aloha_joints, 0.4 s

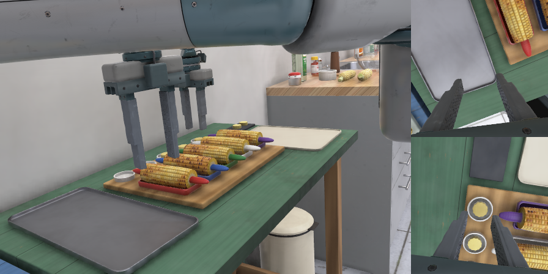R joints 91 34 -95 82 -89 86 -42, 700 -222 76, 0 0 -100, -100 -1 0, 41. L joints 92 47 -85 130 -85 94 67, 464 203 135, 0 -1 -100, -26 -97 1, 57. Torso joints 694. Base. Camera 23 654 321, 57 -78 -25, -82 -57 -10
[1.598, 0.828, -1.486, 2.265, -1.490, 1.634, 1.176, 0.45, 1.585, 0.586, -1.655, 1.426, -1.555, 1.494, -0.738, 0.32, 0.694, 0.000, 0.000, 0.000]

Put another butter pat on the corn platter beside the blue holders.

[1.599, 0.828, -1.486, 2.264, -1.489, 1.635, 1.176, 0.45, 1.579, 0.787, -1.680, 1.369, -1.551, 1.470, -0.996, 0.32, 0.693, 0.000, 0.000, 0.000]
